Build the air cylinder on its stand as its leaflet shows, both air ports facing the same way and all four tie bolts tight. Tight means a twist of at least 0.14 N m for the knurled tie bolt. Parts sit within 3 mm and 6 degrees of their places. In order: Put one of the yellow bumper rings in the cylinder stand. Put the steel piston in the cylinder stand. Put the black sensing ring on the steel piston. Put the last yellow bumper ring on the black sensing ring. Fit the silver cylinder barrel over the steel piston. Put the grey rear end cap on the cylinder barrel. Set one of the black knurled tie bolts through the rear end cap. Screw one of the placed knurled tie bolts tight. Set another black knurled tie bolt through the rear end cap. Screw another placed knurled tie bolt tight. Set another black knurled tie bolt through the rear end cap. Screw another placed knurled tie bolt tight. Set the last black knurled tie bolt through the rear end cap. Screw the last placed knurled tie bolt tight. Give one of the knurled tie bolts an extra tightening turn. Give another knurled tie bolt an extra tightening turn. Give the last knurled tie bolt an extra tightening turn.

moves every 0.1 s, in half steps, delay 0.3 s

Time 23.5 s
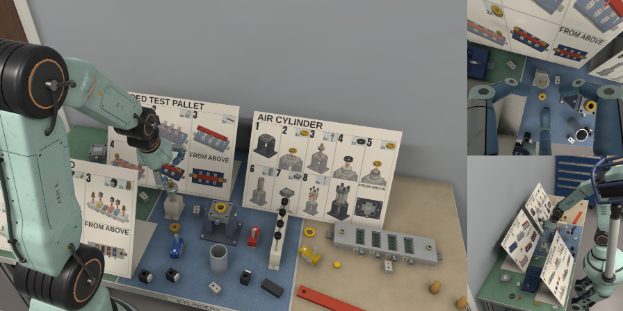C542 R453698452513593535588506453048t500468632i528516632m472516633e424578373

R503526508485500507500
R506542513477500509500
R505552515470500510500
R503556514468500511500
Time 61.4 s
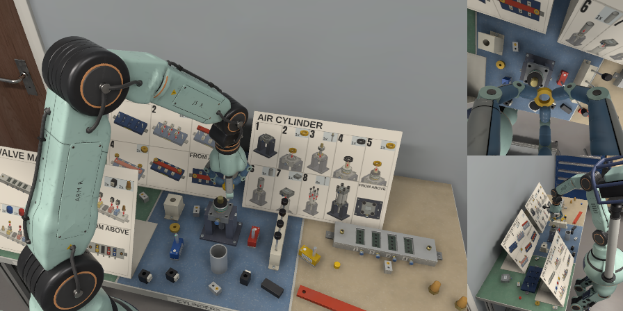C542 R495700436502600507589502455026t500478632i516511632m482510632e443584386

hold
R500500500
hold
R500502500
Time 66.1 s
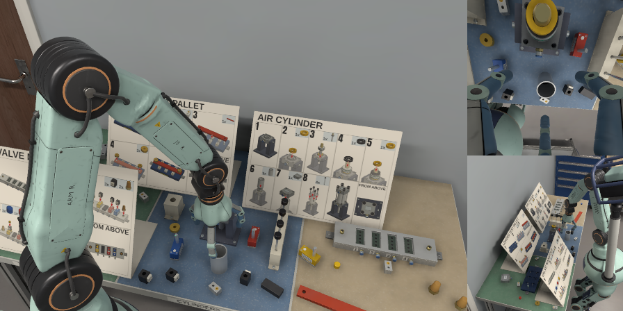C542 R489715409507600507580499440107t500435647i552530647m448530647e441582379

Rt500509500i491495500m509495500
Rt500509500i496497500m504498500
Rt500509500i497498500m504498500
R502510501497500501500t500504500m501499500
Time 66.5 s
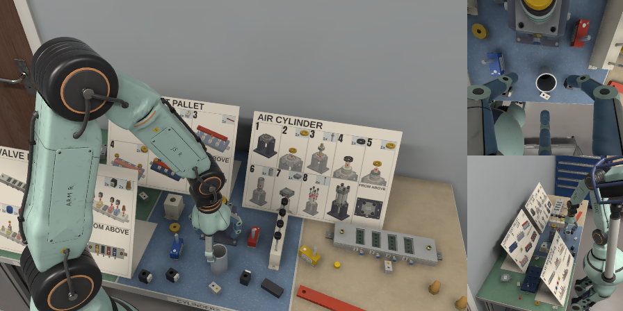C542 R488716406508600506579497438082t500445647i540523647m460523647e441582379

R508530501495500509500t500503500i493496499m507496499
R513546501491502512500t500505500i499500500m501499500
R509548499492502510500
R502542501496500505500t500502500i502501500m499501500
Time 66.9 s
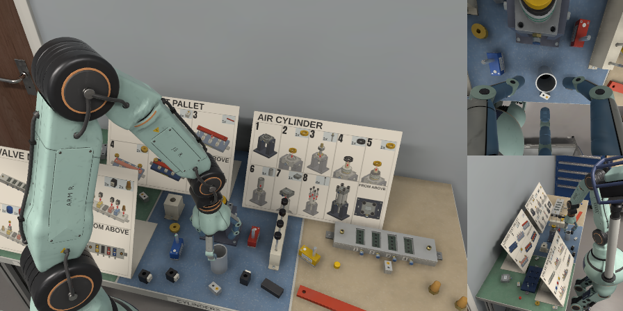C542 R489717406507600505579497438068t500455647i535520647m465520647e442582380

R500534500499500502500t500502500m499501500
R500526500t500502500
hold
hold
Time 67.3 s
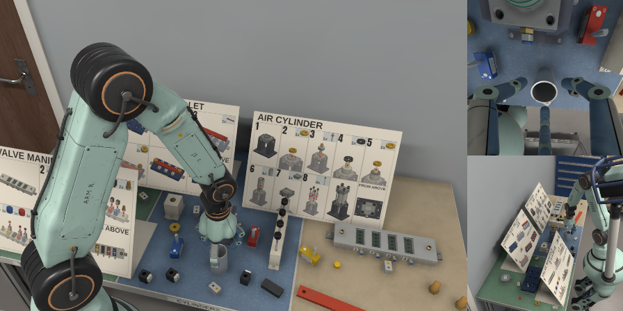C542 R490727406500600500578500438062t500459647i533519646m467519647e453588387

R498500499
hold
hold
hold
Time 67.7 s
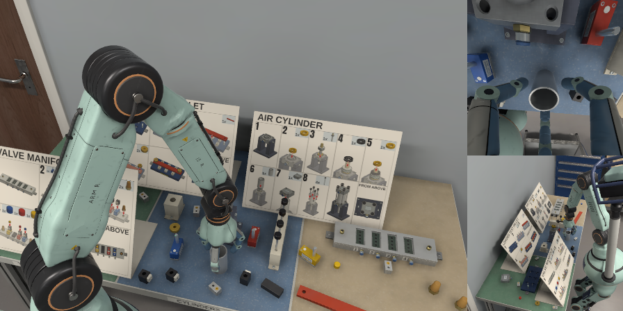C542 R490730406500600500578500438062t500461647i533519646m467519647e455590388

R498500499t500505500i496498500m504498500
hold
Rt500506500m504498500
Rt500506500i496498500m504498500
Rt500506500i496498500m504498500
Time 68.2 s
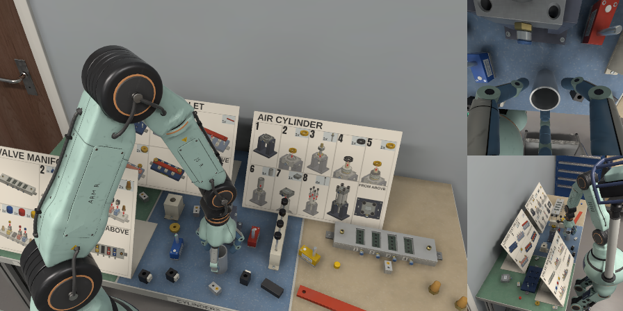C542 R490731406500600500578500438058t500463647i532518646m468519647e455590388

Rt500506500m504497500
Rt500501500i496498500m504497500
Ri496498500m504498500
Ri501500500m501499500
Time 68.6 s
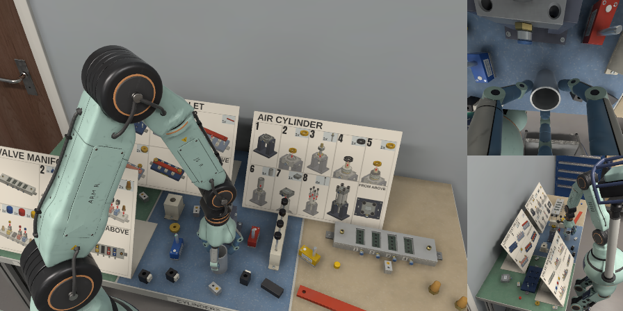C542 R490731406500600500578500438046t500470647i527516646m473516646e455590388

Rt500508498i495497498m506497498
Rt500515495i487492495m513492494
Rt500520492i479488490m520488490
R500490500t500517493
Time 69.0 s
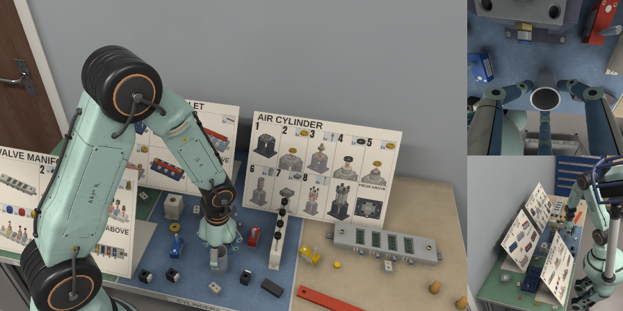C542 R490731406500600500578500438044t500470647i527515647m475514647e455590388

R500466500
R499442502i481487491
R499420508m519489491
R502408518
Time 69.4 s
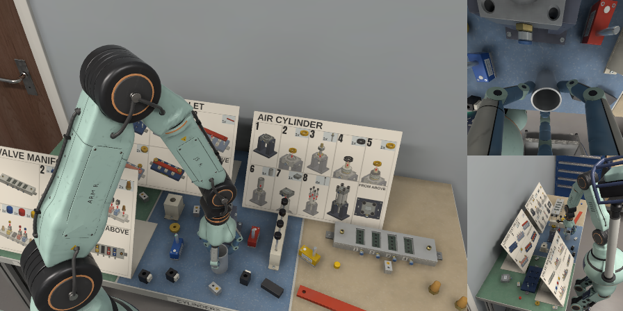C542 R490729406500600500578500438040t500473646i525516646m476514646e455590388

R502406529
R502410539
R504418551
R504428563
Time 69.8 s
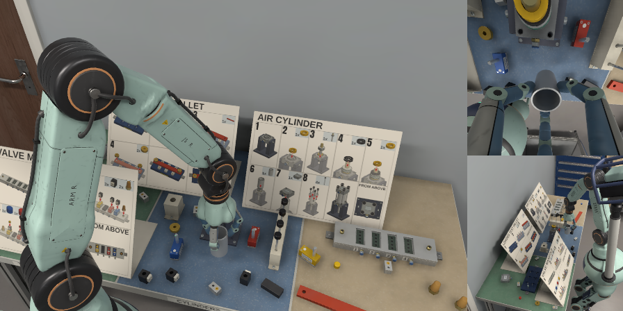C542 R490711408500600500578500438040t500473646i525516646m476514646e443583380

R504438574
R504452579i482486491
R505474577
R504496562
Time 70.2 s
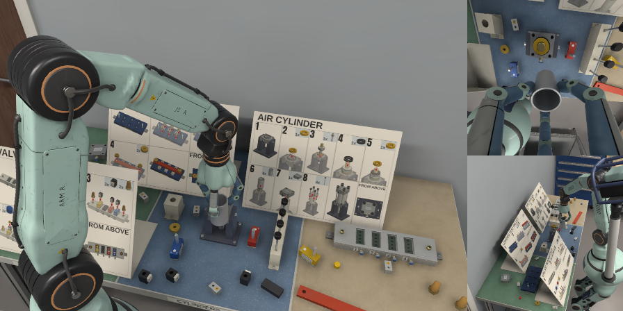C542 R490693421500600500578500438040t500473646i525516646m476514646e435580377

R502516533
R500522511
hold
R500502500
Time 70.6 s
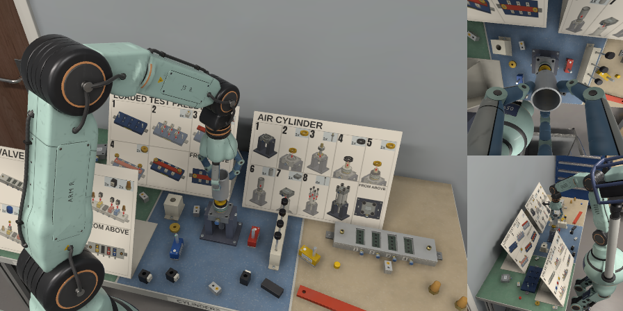C542 R491689435500600499578500438040t500473646i525515646m476514646e437582382

hold
hold
R500502500
R497504501
R497506501
